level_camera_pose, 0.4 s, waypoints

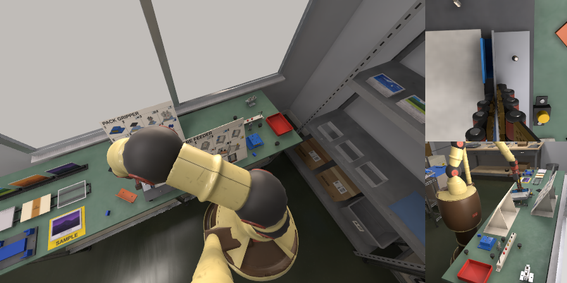R -381 855 249, -9 98 19, -91 0 -41, 2. Base. Camera 955, 0 88 48, 100 -1 0
R405714312491598519409500459002 B500500500

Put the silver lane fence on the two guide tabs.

R405714312491598519409500459019
